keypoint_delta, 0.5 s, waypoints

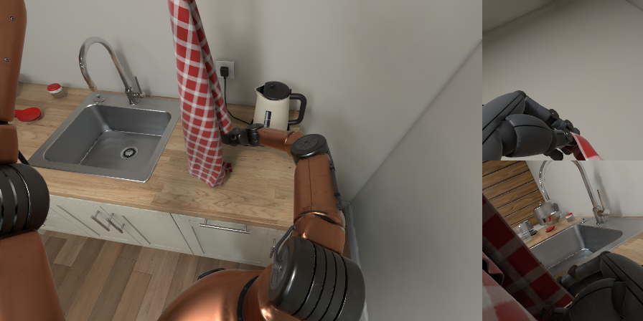R -153 650 566, -75 26 -61, -63 0 77, 9, tips 13 26 104, 18 48 106, 3 47 105, -11 45 103. L -126 45 510, 57 51 64, -21 85 -49, 0, tips 13 -41 104, 19 -45 106, 3 -37 104, -10 -38 103. Head -36 52. Camera 749, 0 79 61, 100 0 0

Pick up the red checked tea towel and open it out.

R500500500494500506505500493t500508500i499490498m500491500r500492499 L501500499498504499499496504t507461473i496528485m502510494r500499500
